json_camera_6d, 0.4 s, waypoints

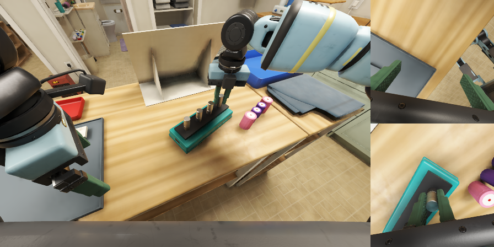R 127 -86 450, 0 63 77, 100 5 -4, 19. L -185 78 241, 0 64 77, 66 58 -47, 110. Base. Head 0 51. Camera 382, 0 -63 -77
{"right": {"position": [0.127, -0.086, 0.450], "rotation": [0.067, -0.772, 0.632, 0.998, 0.054, -0.040], "gripper": 0.019}, "left": {"position": [-0.185, 0.078, 0.241], "rotation": [0.748, -0.511, 0.424, 0.664, 0.578, -0.474], "gripper": 0.110}, "base": [0.000, 0.000, 0.000], "head": [0.000, 0.885]}

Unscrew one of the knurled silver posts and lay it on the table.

{"right": {"position": [0.127, -0.086, 0.452], "rotation": [-0.347, -0.725, 0.596, 0.938, -0.266, 0.222], "gripper": 0.015}, "left": {"position": [-0.184, 0.078, 0.240], "rotation": [0.748, -0.511, 0.424, 0.664, 0.578, -0.474], "gripper": 0.110}, "base": [0.000, 0.000, 0.000], "head": [0.000, 0.884]}
